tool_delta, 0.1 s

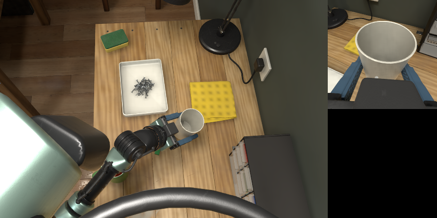R 97 882 336, 66 60 46, 46 16 -88, 65. Camera 1027, 3 91 40, 100 -3 0

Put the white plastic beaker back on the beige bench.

R499527501505505489491
